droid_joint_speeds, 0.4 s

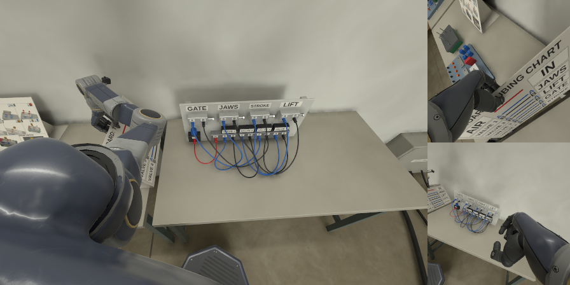R joints 82 83 -36 61 113 -113 -31, 382 -476 1433, 1 44 -90, 82 51 26, 10, tips 18 30 106, 17 65 108, 7 44 74, -10 40 66, -21 39 59. L joints 39 67 63 45 -62 -77 39, 366 698 1094, 20 -32 -93, 38 -85 37, 0, tips 16 -41 124, 20 -54 124, 4 -52 126, -13 -51 122, -27 -52 110. Torso joints 819. Base. Head 28 52. Camera 100 35 1673, 54 29 -79, 47 -88 0

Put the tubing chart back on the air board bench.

[0.00, 0.00, 0.00, -0.01, 0.00, 0.00, -0.01, 0.90, 0.000, 0.000, 0.000, 0.000, 0.000, 0.000, 0.000, 0.000, 0.000, 0.000, 0.000, 0.000, 0.000, 0.000, 0.000, -0.18, -0.06, -0.03, 0.20, -0.02, -0.01, 0.02, 1.00, -0.002, 0.001, 0.003, 0.000, 0.000, 0.000, 0.001, 0.003, -0.001, 0.000, 0.000, 0.000, 0.000, 0.000, 0.000, 0.000, 0.000, 0.000, 0.000, 0.00, 0.00]
